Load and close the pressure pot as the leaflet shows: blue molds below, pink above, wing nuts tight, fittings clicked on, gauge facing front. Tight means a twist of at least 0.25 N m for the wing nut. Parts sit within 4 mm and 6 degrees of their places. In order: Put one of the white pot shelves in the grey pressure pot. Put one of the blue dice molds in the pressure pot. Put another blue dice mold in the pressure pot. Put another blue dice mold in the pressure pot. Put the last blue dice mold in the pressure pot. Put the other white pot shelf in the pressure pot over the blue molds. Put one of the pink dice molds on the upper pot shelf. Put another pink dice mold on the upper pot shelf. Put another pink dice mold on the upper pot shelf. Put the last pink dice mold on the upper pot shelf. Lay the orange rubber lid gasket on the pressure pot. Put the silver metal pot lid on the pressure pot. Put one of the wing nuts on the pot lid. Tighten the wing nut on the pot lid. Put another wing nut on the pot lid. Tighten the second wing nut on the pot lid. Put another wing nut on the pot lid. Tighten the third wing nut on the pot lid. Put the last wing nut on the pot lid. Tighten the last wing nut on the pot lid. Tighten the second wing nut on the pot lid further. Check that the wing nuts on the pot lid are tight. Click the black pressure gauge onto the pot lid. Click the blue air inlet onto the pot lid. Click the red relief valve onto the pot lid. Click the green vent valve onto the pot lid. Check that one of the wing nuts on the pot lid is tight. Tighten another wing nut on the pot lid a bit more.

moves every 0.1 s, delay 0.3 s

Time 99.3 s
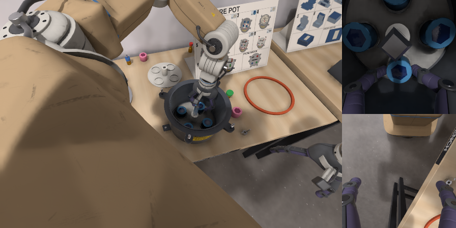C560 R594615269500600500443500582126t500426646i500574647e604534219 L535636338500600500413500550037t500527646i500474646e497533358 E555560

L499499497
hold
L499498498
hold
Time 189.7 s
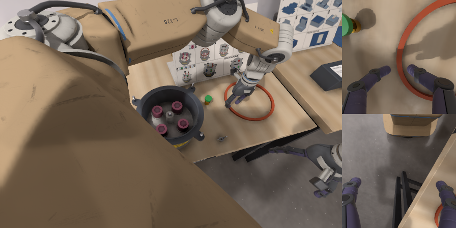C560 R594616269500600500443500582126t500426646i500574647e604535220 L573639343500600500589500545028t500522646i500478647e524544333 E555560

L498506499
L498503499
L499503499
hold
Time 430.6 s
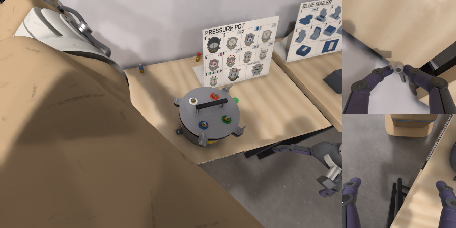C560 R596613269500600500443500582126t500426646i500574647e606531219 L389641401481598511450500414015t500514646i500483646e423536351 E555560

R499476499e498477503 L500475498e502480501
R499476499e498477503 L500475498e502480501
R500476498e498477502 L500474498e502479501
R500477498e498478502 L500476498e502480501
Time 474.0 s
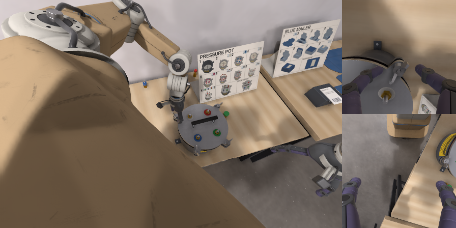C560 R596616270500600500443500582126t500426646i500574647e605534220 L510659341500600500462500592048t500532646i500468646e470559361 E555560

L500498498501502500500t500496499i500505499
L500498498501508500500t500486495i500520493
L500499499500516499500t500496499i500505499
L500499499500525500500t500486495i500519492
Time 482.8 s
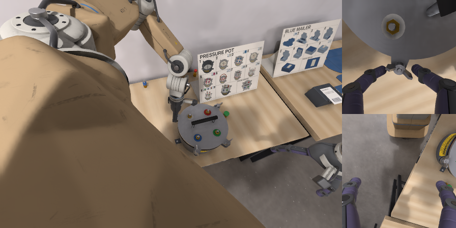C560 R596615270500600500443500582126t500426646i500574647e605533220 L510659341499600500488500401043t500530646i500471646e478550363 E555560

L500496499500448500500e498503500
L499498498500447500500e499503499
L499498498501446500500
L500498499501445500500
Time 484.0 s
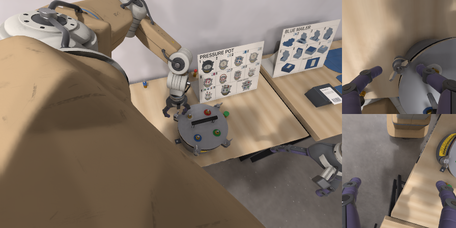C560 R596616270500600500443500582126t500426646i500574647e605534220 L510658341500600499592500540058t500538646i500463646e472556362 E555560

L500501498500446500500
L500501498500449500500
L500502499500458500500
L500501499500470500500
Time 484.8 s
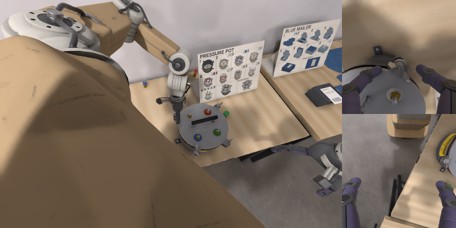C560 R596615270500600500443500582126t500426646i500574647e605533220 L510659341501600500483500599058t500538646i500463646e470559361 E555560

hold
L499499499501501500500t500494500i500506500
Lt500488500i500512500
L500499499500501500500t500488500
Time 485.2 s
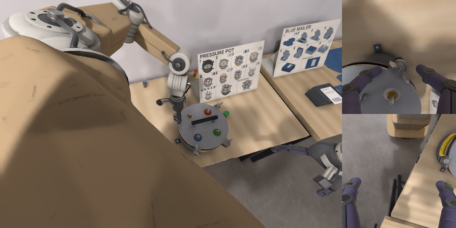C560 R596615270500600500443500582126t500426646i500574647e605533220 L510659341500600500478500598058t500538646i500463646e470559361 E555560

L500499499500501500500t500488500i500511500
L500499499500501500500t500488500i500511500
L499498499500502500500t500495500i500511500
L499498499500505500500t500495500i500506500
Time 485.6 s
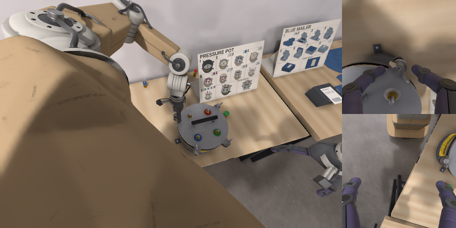C560 R596615270500600500443500582126t500426646i500574647e605533220 L510659341500600500479500598041t500528646i500471646e470559361 E555560

L500498499501509500500t500496498i500506498
L500499498501514500500t500492498i500508497
L500499498500518500500t500492498i500509497
L500498498500520500500t500492498i500509497
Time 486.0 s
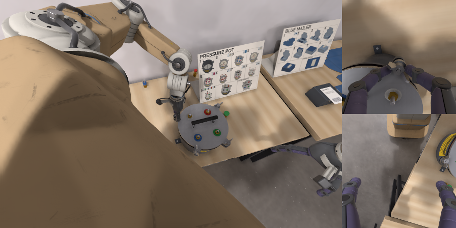C560 R596615270500600500443500582126t500426646i500574647e605533220 L510659342500600500485500599019t500517646i500482646e470559361 E555560

L500498498500520500500t500492497i500510497e504495500
L500498498500520500500t500491496i500512496e504495500
L500498498500520500500t500490496i500513495e503497501
L500498498500517500500t500489496i500515495
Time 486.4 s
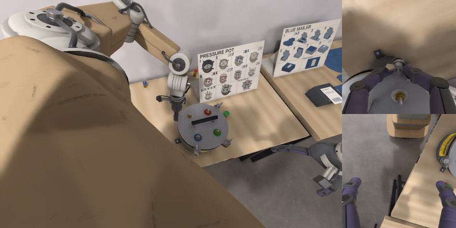C560 R596615270500600500443500582126t500426646i500574647e605533220 L510659341500600500508500600015t500515646i500483645e470559361 E555560

L500498498500513500500t500488495i500516494
L500498498500508500500t500487495i500518493
Lt500486494i500519492
Lt500485494i500520492
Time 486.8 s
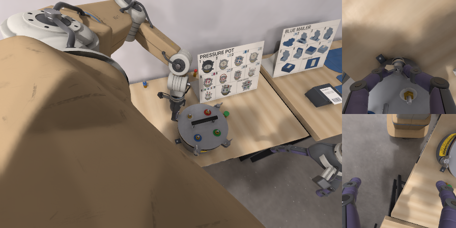C560 R596615269500600500443500582126t500426646i500574647e605533220 L510659341500600500533500594015t500515646i500483646e471558362 E555560

Lt500484493i500521491
L499498498500503500500i500522490
L499498498500508500500t500483493i500523490
L499498498500513500500
L499498498500515500500t500484493i500522491
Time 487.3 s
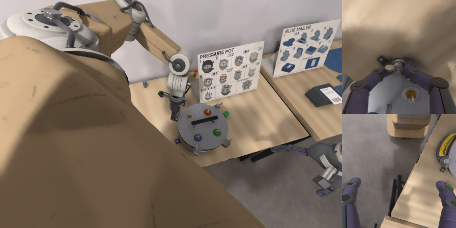C560 R596615269500600500443500582126t500426646i500574647e605533220 L510659341500600500539500592014t500514646i500483646e471558362 E555560

L499498498500515500500i500521491
L499498498501511500500t500485493i500520491
Lt500486494i500520492
hold
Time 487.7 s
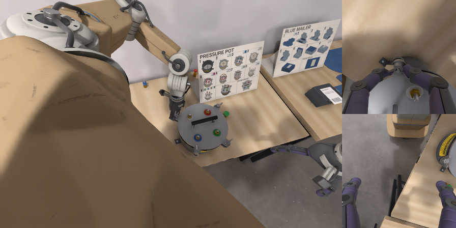C560 R596615269500600500443500582126t500426646i500574647e605533220 L510659341500600500552500585014t500514646i500483646e471558362 E555560

Li500519492
Lt500486494
Lt500493496i500512495
Lt500506499i500498499
L499498498500502500500t500515500i500488501
Lt500515500i500485501
L500498499t500513500i500485501
Lt500505500
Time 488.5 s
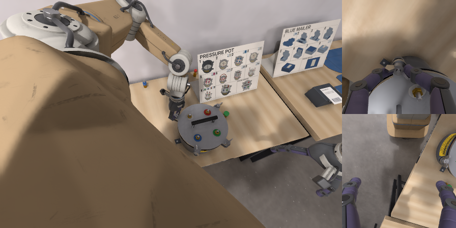C560 R596615269500600500443500582126t500426646i500574647e605533220 L510659341500600500557500582016t500517645i500484645e471558362 E555560

Lt500500501i500498500
Li500502500
hold
Lt500499500
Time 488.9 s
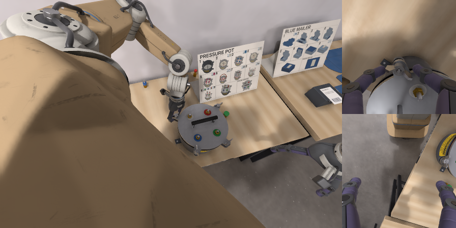C560 R596615270500600500443500582126t500426646i500574647e605533220 L510659341500600500558500582048t500532646i500468646e472558362 E555560

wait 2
L499493499500499500500
L500487499500498500500
L502481498500495500500
L504476496500491500500
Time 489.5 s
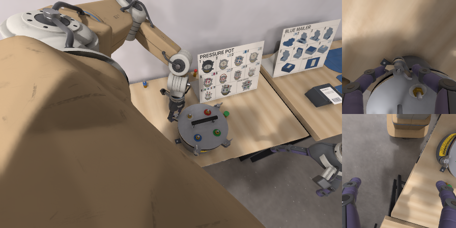C560 R596615270500600500443500582126t500426646i500574647e605533220 L510659341500600500558500582044t500531646i500470646e472558362 E555560

L512474490500483500500
L522474485500476500500
L530479480500471501500e537494495
L535484476500467501500e546491492
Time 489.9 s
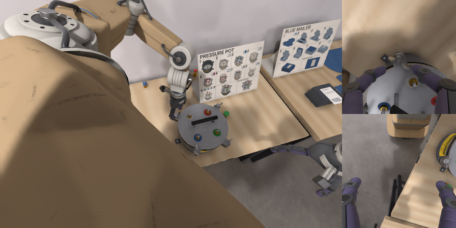C560 R596615269500600500443500582126t500426646i500574647e605533220 L513649340501600500544499590044t500531646i500470646e473553363 E555560

L536492475500465500500e548491488
L537496475500464500500e546494484
L537497476500464500500e542499480
L537498476500464500500e540498478
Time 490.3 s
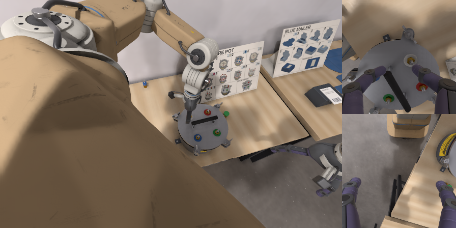C560 R596615270500600500443500582126t500426646i500574647e605533220 L527643331501600500498500600044t500531646i500470646e490550360 E555560

L538499475500464500500e538500475
L539499475500464499500e535504473
L539499475500464499500e534502471
L537500476500466500500e532501468
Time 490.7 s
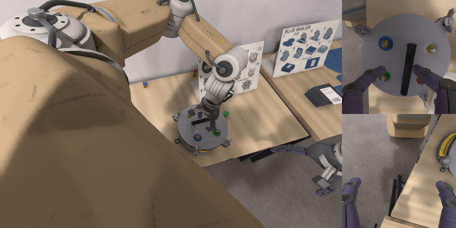C560 R595616270500600500443500582126t500426646i500574647e604533220 L541643322500600501453499589044t500531646i500470646e503549353 E555560

L535506477500469499500e528507466
L530515480501474499500e522514466
L522520485501481499500
L515520489500487499500
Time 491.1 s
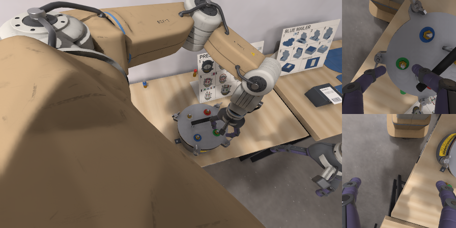C560 R595616270500600500443500582126t500426646i500574647e604534220 L560645311499600500412499548044t500531646i500470646e521552337 E555560

L507519495500494499500
L501517498501498499500
L499514500
L499510500500500499500
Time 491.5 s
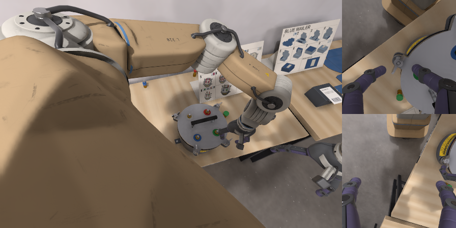C560 R595616270500600500443500582126t500426646i500574647e604533220 L568654306499600500404499529044t500531646i500470646e526558326 E555560

L498505500
hold
hold
hold
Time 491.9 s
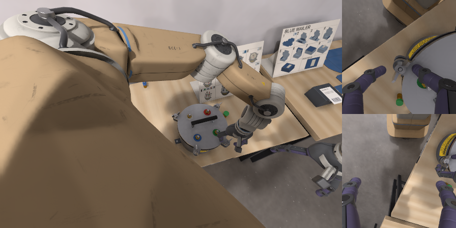C560 R595616270500600500443500582126t500426646i500574647e604533220 L568659306500600501404499528044t500531646i500470646e526561324 E555560

hold
hold
L497499500
hold
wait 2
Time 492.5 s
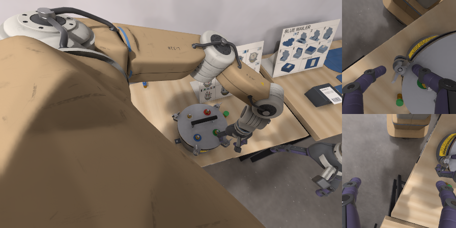C560 R595616270500600500443500582126t500426646i500574647e604534220 L568659307500600501404500529044t500531646i500470646e525561324 E555560

Lt500487500i500512500
L498499499500501500500
L497499498t500488499i500512500
L497499498500501500500i500505500
Lt500499500i500501500
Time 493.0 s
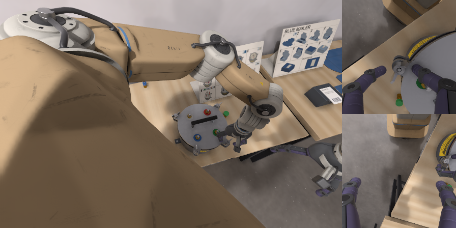C560 R595616270500600500443500582126t500426646i500574647e604534220 L567659307500600501404500529033t500524647i500475647e525561324 E555560

L498499499500503500500t500494498i500508497
L498498499500510500500t500488495i500517493
L498498499500519500500t500484493i500523490
L499498499500531500500t500486494i500521491
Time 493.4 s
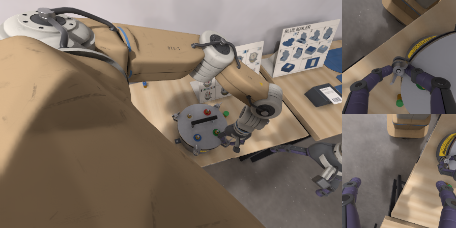C560 R595616270500600500443500582126t500426646i500574647e604534220 L567659306500600501405500530018t500517646i500482647e525561325 E555560

L499498499500541500500t500487495
L498498499500544500500t500488495i500518492
L498498499500546500500i500516493
L498499499500546500500t500493498i500510497
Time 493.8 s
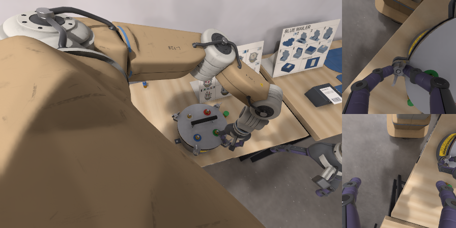C560 R595616270500600500443500582126t500426646i500574647e604534220 L567659306500600501421500562013t500514645i500485646e526559324 E555560

L498498499500546500500t500492497i500511496
L498498499500546500500t500493498i500509497
L499499499500545500500t500494498i500506498
L499499499500544500500t500496499i500504499e502498496
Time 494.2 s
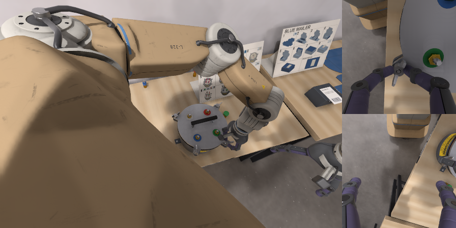C560 R595616270500600500443500582126t500426646i500574647e604533220 L567660306500600500478500598014t500515646i500485646e528555323 E555560

L499498499500545500500t500495498i500505498e501501498
L499499498500545500500t500494498i500506498e501501498
L499499498500546500500e501502498
L499498498500546500500t500493497i500507497e500501498
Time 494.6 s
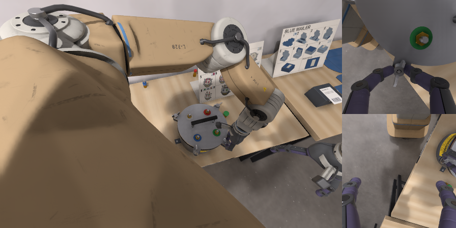C560 R595616270500600500443500582126t500426646i500574647e604534220 L567660306500600500544500590015t500516646i500485646e529553323 E555560

L498499499500546500500t500492497i500508497e500501498
L498499498500546500500e500502498
L498499498500545500500e500503498
L498499498500545500500e501501498
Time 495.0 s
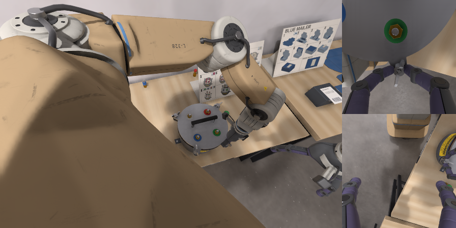C560 R595615270500600500443500582126t500426646i500574647e604533220 L567659306500600500587500550014t500516646i500485646e529553322 E555560

L498499499500545500500e501501498
L497499498500546500500e500502498
L497499498500544500500e500501498
L497499498500536500500e501502498
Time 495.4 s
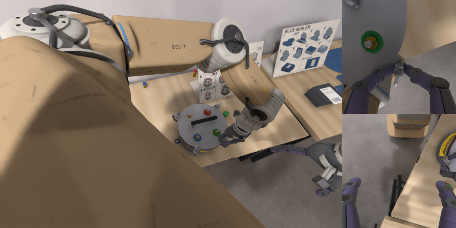C560 R595615270500600500443500582126t500426646i500574647e604533220 L567659306500600500599500485014t500515646i500485646e529553322 E555560

L497499499500525500500e500503499
L497499499500513500500e500503499
hold
L497499499500501501500
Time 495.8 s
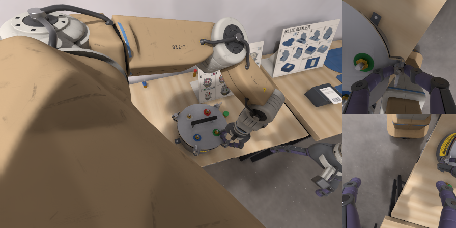C560 R595616270500600500443500582126t500426646i500574647e604534220 L567660306500600500571500430014t500515646i500485646e529553322 E555560

hold
hold
L497499499500507500500t500492497i500509497
L497499499500515500500e500502499
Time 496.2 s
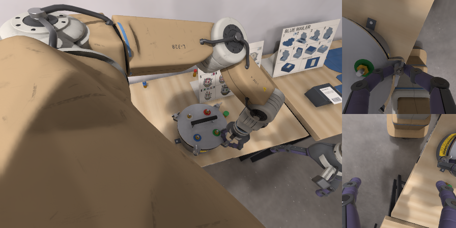C560 R595616270500600500443500582126t500426646i500574647e604533220 L567660306500600500561500421014t500515646i500484646e529553322 E555560

L497499499500524500500e500503500
L497499500500532500500e499503499
L497499500500536500500e501500498
L497499500500536500500t500494498
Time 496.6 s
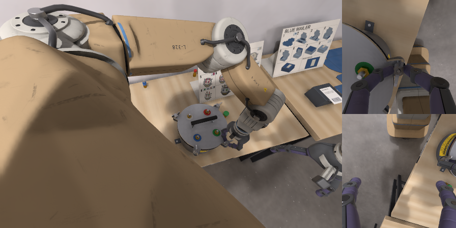C560 R595615270500600500443500582126t500426646i500574647e604533220 L567659306500600500549500413014t500515646i500484646e529553322 E555560

L497499500500535500500t500495499i500507498
L498498500500534500500t500497500i500504499
L499498500500529500500t500499500i500502500
L499498500500521500500i500501500
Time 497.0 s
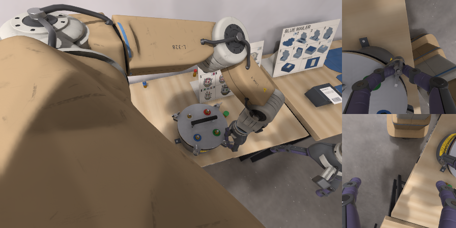C560 R595615270500600500443500582126t500426646i500574647e604533220 L567659306500600500504500400008t500512645i500487645e529552322 E555560

L499498500500511500500
hold
Lt500499500i500501500
hold
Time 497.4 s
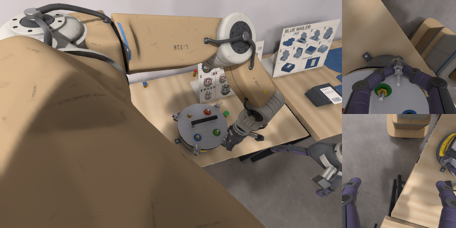C560 R595615270500600500443500582126t500426646i500574647e604533220 L567659306499600500463500407010t500513646i500486646e531549321 E555560

hold
L499497499500496500500t500499500i500501500
L499495499500489500500t500501500i500499500
L499495500500472500500t500503500i500497500
L499495500500455500500t500505499i500495499
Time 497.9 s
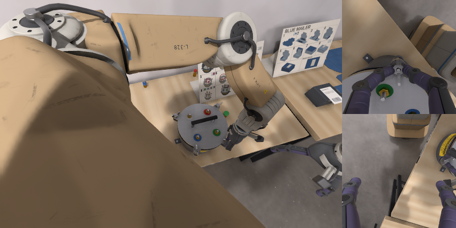C560 R595615270500600500443500582126t500426646i500574647e604533220 L567659306499600500461500408011t500513646i500486646e531549321 E555560

L498497499501448500500t500519499i500484500
L498498500501446500500t500522500i500480500
L498499499500447500500t500517500
L498498499500447500500i500491500
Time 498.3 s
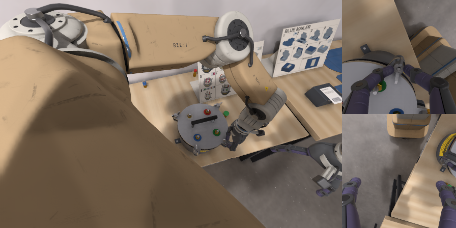C560 R595615270500600500443500582126t500426646i500574647e604533220 L567658306499600499509500400019t500517646i500482646e529552323 E555560

L498498499500447500500t500502500
L498498500500446500500
L498499499501447500500
L499499499501446500500
